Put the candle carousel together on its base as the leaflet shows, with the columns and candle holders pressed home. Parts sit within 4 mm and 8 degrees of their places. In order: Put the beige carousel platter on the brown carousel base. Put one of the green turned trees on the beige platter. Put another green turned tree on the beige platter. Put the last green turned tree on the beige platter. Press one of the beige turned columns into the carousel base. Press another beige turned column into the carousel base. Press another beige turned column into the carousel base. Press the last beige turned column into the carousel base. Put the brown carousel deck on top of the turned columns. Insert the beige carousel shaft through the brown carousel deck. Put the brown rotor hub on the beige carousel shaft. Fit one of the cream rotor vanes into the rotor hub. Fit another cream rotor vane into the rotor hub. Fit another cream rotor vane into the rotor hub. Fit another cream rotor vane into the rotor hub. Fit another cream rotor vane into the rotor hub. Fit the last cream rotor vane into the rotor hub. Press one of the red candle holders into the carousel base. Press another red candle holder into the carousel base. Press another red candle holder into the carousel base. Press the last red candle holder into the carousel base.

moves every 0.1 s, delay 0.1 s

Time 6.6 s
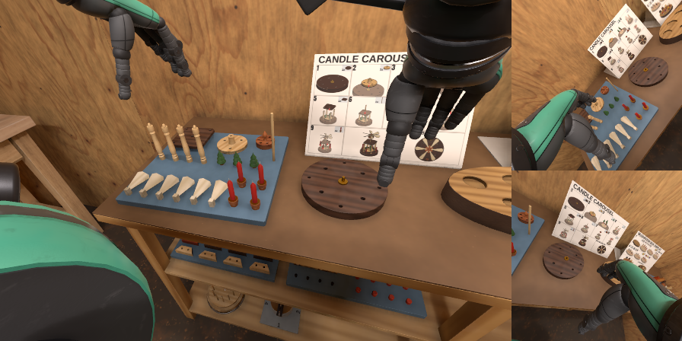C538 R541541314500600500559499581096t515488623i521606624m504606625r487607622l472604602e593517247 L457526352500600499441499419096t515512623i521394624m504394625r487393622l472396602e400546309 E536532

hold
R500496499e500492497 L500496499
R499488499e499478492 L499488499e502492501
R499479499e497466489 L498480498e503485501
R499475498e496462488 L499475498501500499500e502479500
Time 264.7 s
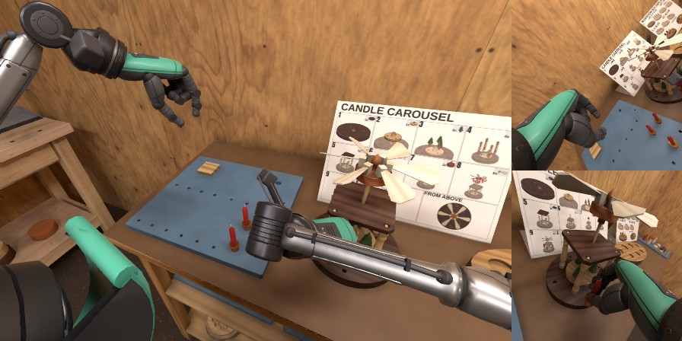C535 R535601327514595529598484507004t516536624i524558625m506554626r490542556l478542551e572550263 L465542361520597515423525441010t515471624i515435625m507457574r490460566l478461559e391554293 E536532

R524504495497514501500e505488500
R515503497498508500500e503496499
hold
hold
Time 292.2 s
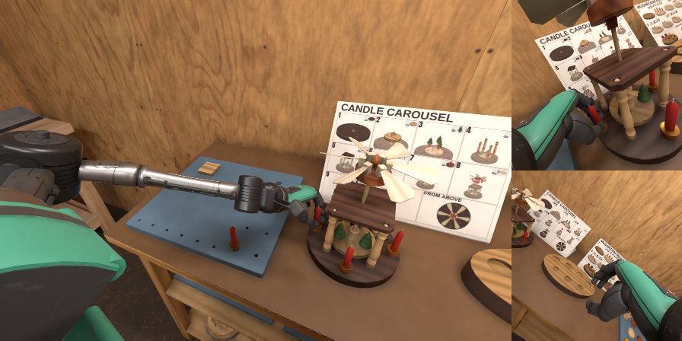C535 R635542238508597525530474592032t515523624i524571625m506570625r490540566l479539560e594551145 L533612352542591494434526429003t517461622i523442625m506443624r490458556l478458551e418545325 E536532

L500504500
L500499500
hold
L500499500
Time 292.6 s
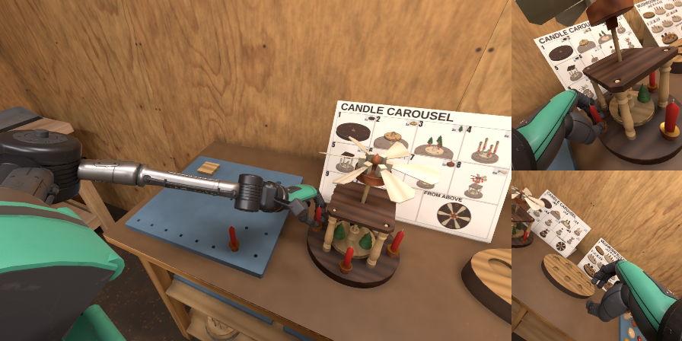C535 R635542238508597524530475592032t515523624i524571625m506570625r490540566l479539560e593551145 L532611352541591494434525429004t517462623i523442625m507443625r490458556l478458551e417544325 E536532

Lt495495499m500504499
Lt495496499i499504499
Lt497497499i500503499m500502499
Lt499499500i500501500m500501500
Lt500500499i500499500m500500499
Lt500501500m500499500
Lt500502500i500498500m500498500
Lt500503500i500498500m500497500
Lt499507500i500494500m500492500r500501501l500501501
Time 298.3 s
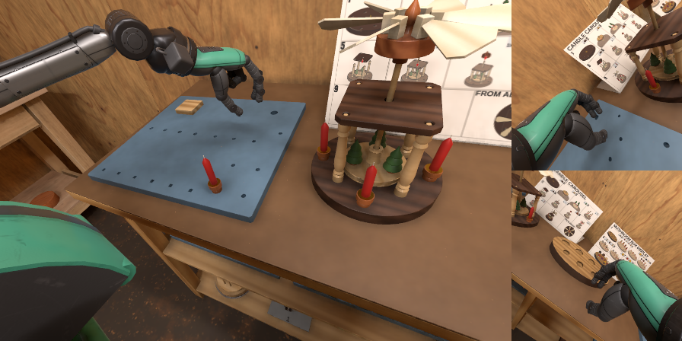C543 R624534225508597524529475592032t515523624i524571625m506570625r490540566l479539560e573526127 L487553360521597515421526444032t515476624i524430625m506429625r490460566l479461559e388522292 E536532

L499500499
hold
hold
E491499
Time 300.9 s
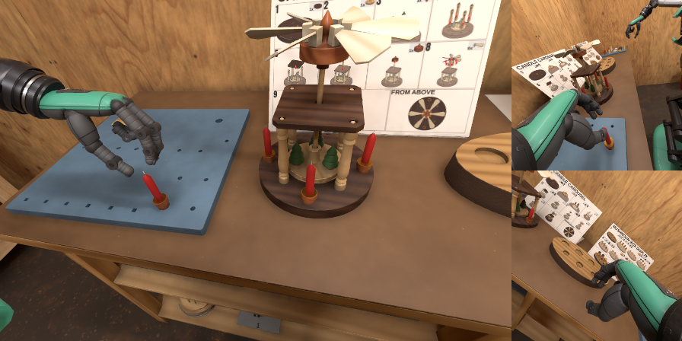C543 R623534250503597526510474596032t515523624i524571625m506570625r490540566l479539560e592526143 L450554318535588467408527473026t515474624i524433625m506433625r490460566l479461560e375523254 E525530

hold
hold
L500509502
L500518503
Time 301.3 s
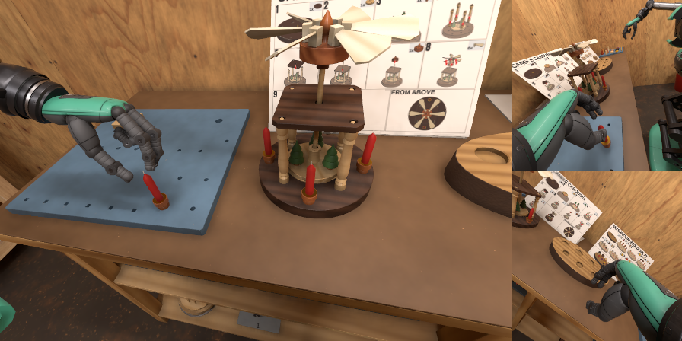C543 R623534250503597526510474596032t515523624i524571625m506570625r490540566l479539560e592526143 L449555317535587466407527474026t515474624i524433625m506433625r490460566l479461560e375523255 E525530

L499522502
L499523501
L500519500
L500512500
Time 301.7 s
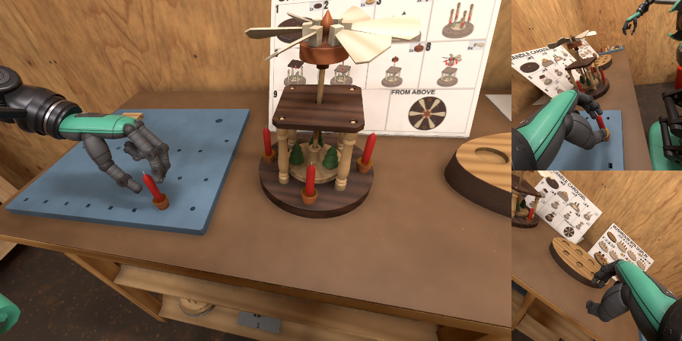C543 R623534250503597526510474596032t515523624i524571625m506570625r490540566l479539560e592526143 L449564318535587466407527474026t515474624i524433625m506433625r490460566l479461560e375523256 E525530

L500506500
hold
hold
hold
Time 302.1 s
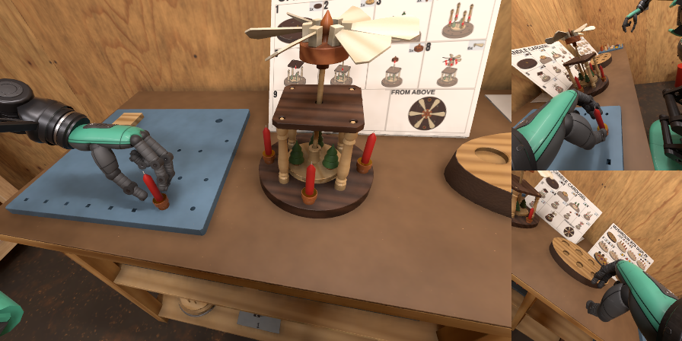C543 R623534250503597526510474596032t515523624i524571625m506570625r490540566l479539560e592526143 L449567318535587466407527474026t515474624i524433625m506433625r490460566l479461560e375523256 E525530

L499500499t500495500i500505500m500504500
hold
Li500505500m500504500
Lt500496500i500505500m500504500
Lt500497500i500505500m500504500
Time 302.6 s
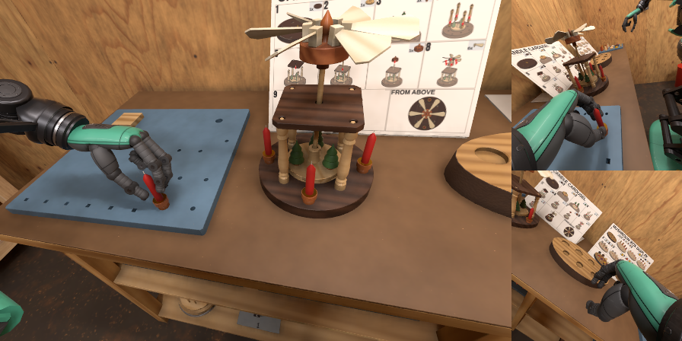C543 R623534250503597526510474596032t515523624i524571625m506570625r490540566l479539560e592526143 L449567318535587466407527474017t515469624i524438625m506437625r490460566l479461560e375523256 E525530

Lt500497500i500505500m500504500
Lt500496500i500504500m500504500
Lm500504500
Lt500498500
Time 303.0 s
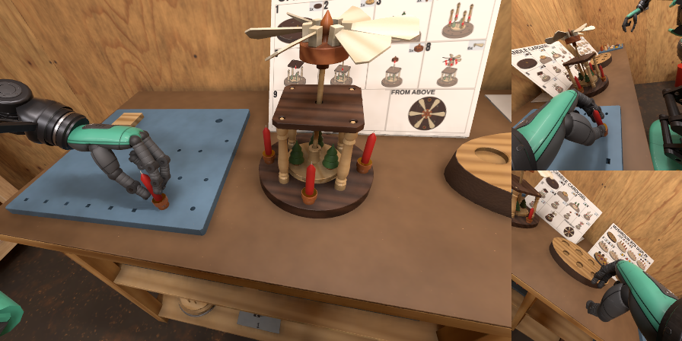C543 R623534250503597526510474596032t515523624i524571625m506570625r490540566l479539560e592526143 L449567318535587466407527474009t515466624i524443626m506442625r490460566l479461560e375523256 E525530

Lt500497499i499503499m500501500r500500499l500500499
Lt500493497i499505498m500502498r500500497l501500497
hold
L501498500t501491498i499506499m500504499r500500497
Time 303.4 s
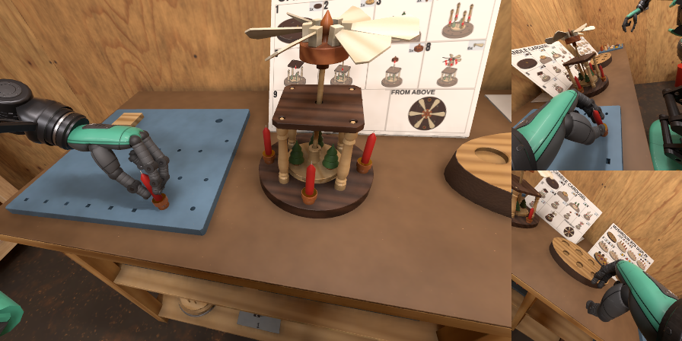C543 R623534250503597526510474596032t515523624i524571625m506570625r490540566l479539560e592526143 L449567318535587466407527474007t515465624i524444625m507443625r490460564l479461558e375523256 E525530

L501491500i499505499r500500497l501500497
L501484502500501500500m499504499
L507481510500502500500t502490497r500500497
L514481520501504501500r500500497l500500498
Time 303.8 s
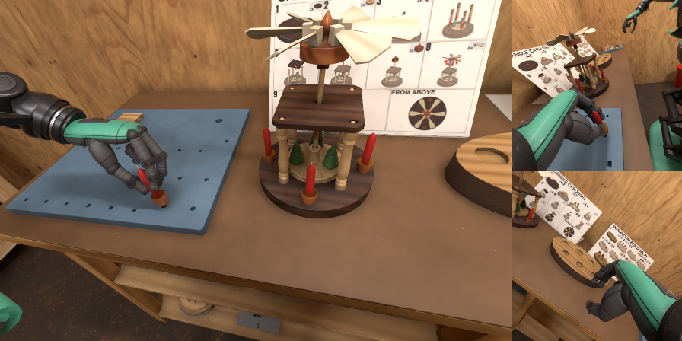C543 R623534250503597526510474596032t515523624i524571625m506570625r490540566l479539560e592526143 L450562319535587466407527474005t515465624i524445626m506444625r490460561l479461555e375524258 E525530

L522483528501506501500l500500498
L529485534501508501500
L534488535502509502500t501491497i499505498r500499498l500499498
L536491534502510502500t501490497m500504498
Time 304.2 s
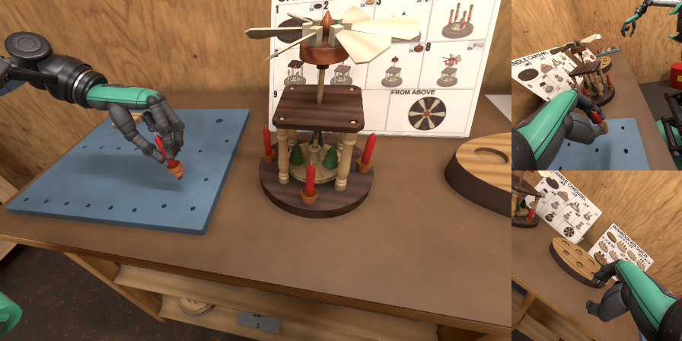C543 R623534250503597526510474596032t515523624i524571625m506570625r490540566l479539560e592526143 L460555332529588464404525485004t515464624i524445626m506444625r490460559l479461553e382530280 E525530

L537494533503511502500e538514555
L539496533503511502500r499499499l500499499e544509551
L540497532503512502500
L541499530503512502500
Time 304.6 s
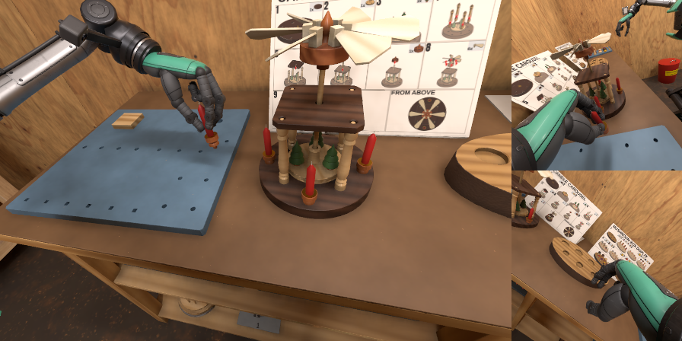C543 R623534250503597526510474596032t515523624i524571625m506570625r490540566l479539560e592526143 L476553346520590462403523502004t515464624i524445625m506444625r490459557l478459551e401536303 E525530

L542501528504512502500i498506498r500498499l500499500
L543502526504512502500
L545503522504512502500
L546505519504512501500
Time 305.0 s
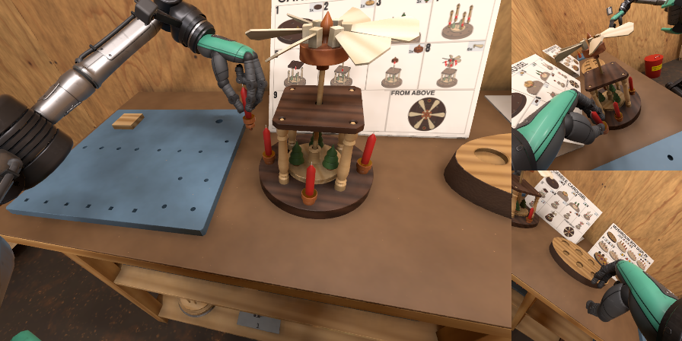C543 R623534250503597525510474596032t515523624i524571625m506570625r490540566l479539560e592526143 L494554358511592463404520521004t515464624i524445626m506444625r490457556l478458551e428534317 E525530

L547508513504511501500
L548510505504510501500
L544511494504509501500
L538512485503508501500e526499497
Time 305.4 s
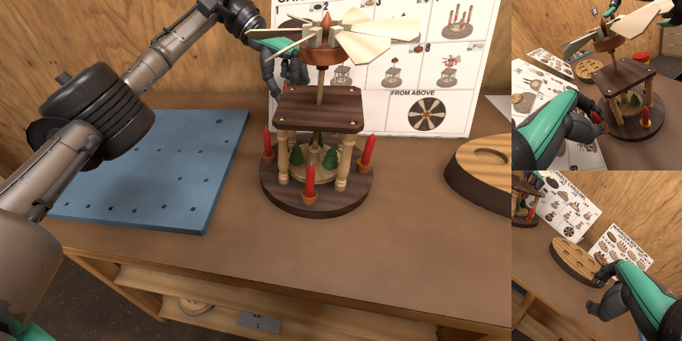C543 R623535250503597525510474596032t515523624i524571625m506570625r490540566l479539560e592526143 L515557362504594466409517537004t515464624i524445626m506444625r490457556l478458551e455530319 E525530

L526510482502505500500e504504500
L515507483502503500500
L506504490
hold
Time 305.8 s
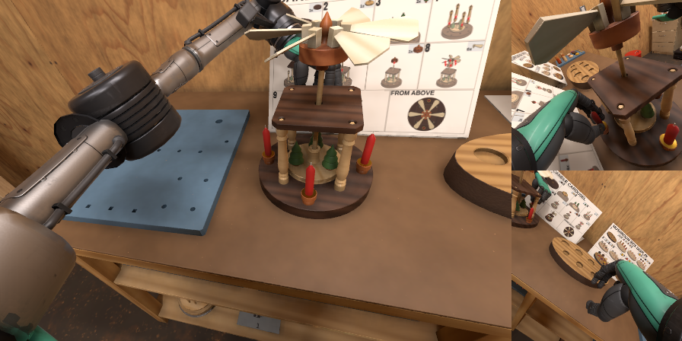C543 R623535250503597526510474596032t515523624i524571625m506570625r490540566l479539560e592526143 L525561355501595469411515544004t515464624i524445626m506444625r490457556l478458551e455533319 E525530

hold
hold
L498501502
L497503503
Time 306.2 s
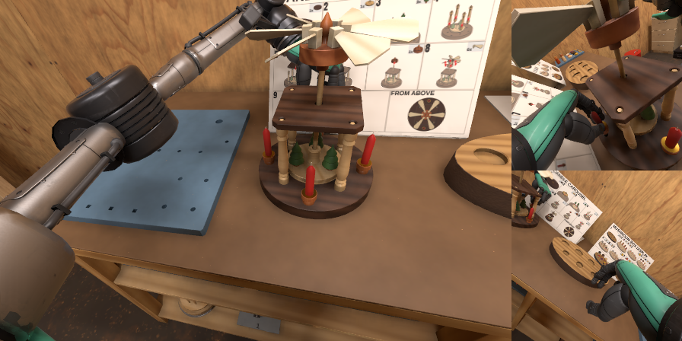C543 R623535250503597526510474596032t515523624i524571625m506570625r490540566l479539560e592526143 L525562355501595469411515544004t515464624i524445626m506444625r490457556l478458551e455533319 E525530

L498506502
L500507501
L500505500
hold
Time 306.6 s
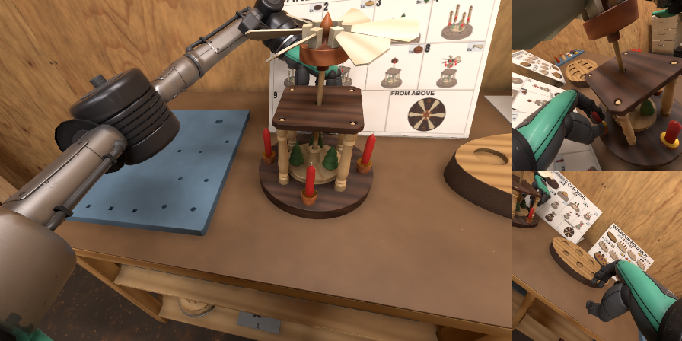C543 R623535250503597526510474596032t515523624i524571625m506570625r490540566l479539560e592526143 L524564356501595469411515544004t515464624i524445626m506444625r490457556l478458551e455534319 E525530

hold
hold
L500504501498500501500
L501506502497500502500
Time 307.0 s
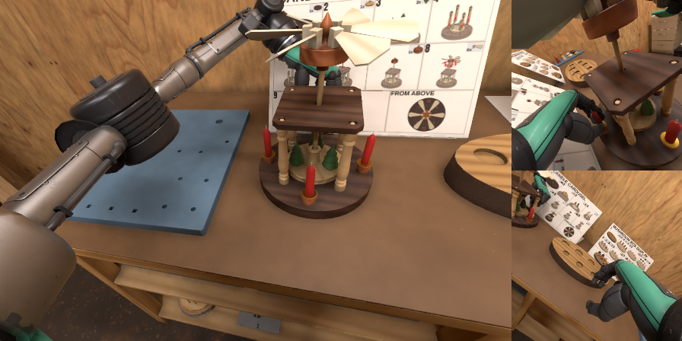C543 R623535250503597526510474596032t515523624i524571625m506570625r490540566l479539560e592526143 L524564356501595468411515543004t515464624i524445626m506444625r490457556l478458551e456534319 E525530

L501508501498500502500
L500511501499500502500
L500512501
L500512500
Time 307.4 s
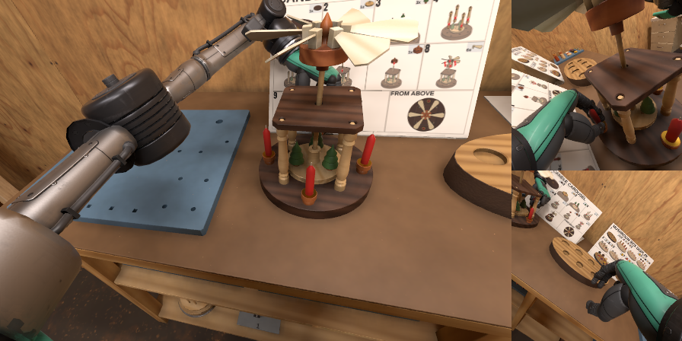C543 R623535250503597526510474596032t515523624i524571625m506570625r490540566l479539560e592526143 L525567357499594466411515543001t517462624i523448625m506443625r490457556l478458551e460534318 E525530

L499512499t497492497i499502499m500506498
L499513500m500504499
L499513500
L500509500
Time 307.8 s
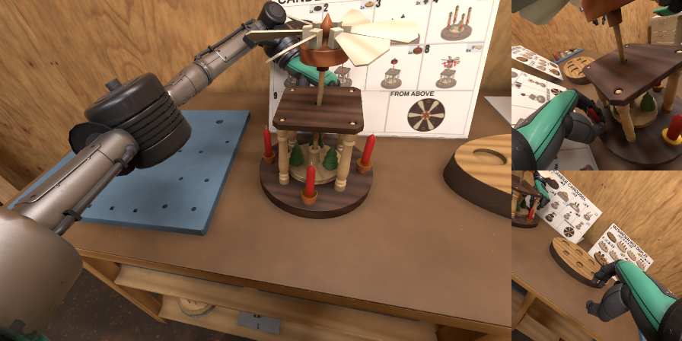C543 R623535250503597526510474596032t515523624i524571625m506570625r490540566l479539560e592526144 L525569357500594466411515543002t517462623i523447625m506443624r490457556l478458551e459535319 E525530

L500504500t499492498m500505499
L500499500
L499498500
hold
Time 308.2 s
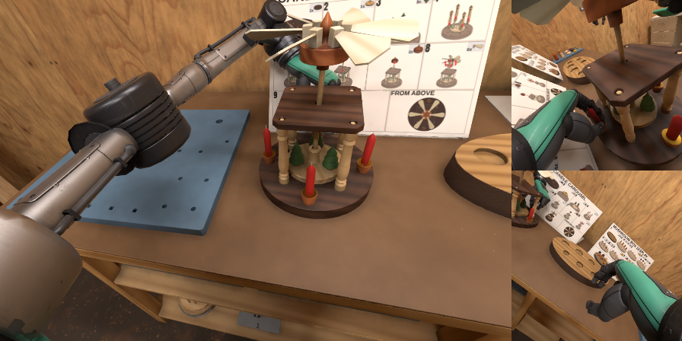C543 R623535250502597525510474596032t515523624i524571625m506570625r490540566l479539560e592526143 L524568356499594466411514543002t517462624i523446625m505442625r490457556l478458551e459535318 E525530

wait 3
Lt500496499i499502499m500503499
L500499500t500499500i500501500m500501500
Lt500501500i500499500m500499500
Lt500502500i500498500m500498500
